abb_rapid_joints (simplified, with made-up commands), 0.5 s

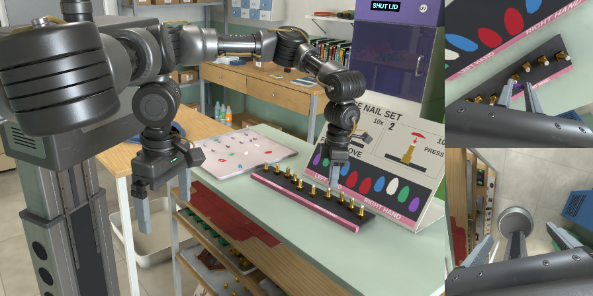R joints 103 20 -89 138 -84 12 -152, 362 -136 1097, 0 0 -100, 0 -100 0, 110. L joints 88 49 -107 83 -72 1 -33, 537 427 935, -1 0 -100, 38 -92 0, 24. Torso joints 828. Base. Camera 754 -617 1489, -45 80 -40, 87 49 -1
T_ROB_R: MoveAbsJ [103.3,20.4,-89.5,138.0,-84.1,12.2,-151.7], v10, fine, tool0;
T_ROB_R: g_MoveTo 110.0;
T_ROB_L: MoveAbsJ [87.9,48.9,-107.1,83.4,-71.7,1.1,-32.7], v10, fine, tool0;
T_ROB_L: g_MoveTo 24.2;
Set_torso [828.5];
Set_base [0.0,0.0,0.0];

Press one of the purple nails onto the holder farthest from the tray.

T_ROB_R: MoveAbsJ [103.2,20.3,-89.6,138.0,-84.1,12.0,-151.6], v10, fine, tool0;
T_ROB_L: MoveAbsJ [89.4,30.9,-115.7,58.1,-66.9,12.8,-74.1], v300, fine, tool0;
T_ROB_L: g_MoveTo 18.3;
Set_torso [829.8];
Set_base [0.2,0.0,0.0];
